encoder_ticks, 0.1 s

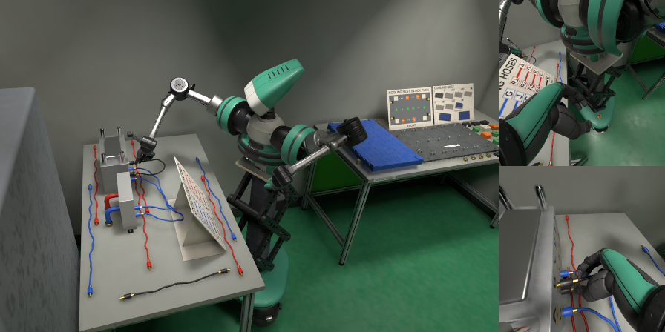R joints -41 120 16 102 -100 86 12, 403 -523 977, 35 -34 -87, -84 -52 -13, 14, tips 15 32 124, 24 60 126, 6 61 126, -10 40 66, -21 39 60. L joints -2 132 0 117 -20 88 94, 254 291 1143, -35 20 -92, 32 94 9, 29, tips 15 -25 124, 24 -69 125, 7 -68 125, -10 -40 66, -21 -39 60. Torso joints 321. Base. Camera 1307 917 2093, -65 -51 -56, -65 76 8
1580,3410,2229,3212,910,3022,2183,14,15,32,124,24,60,126,6,61,126,-10,40,66,-21,39,60,2025,3546,2049,3384,1819,3050,3121,29,15,-25,124,24,-69,125,7,-68,125,-10,-40,66,-21,-39,60,321,0,0,2048

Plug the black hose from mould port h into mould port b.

1580,3410,2229,3212,910,3022,2183,7,15,31,124,24,54,126,6,55,126,-10,40,66,-21,39,60,2025,3546,2049,3384,1819,3050,3121,29,15,-25,124,24,-69,125,7,-69,125,-10,-40,66,-21,-40,59,321,0,0,2048
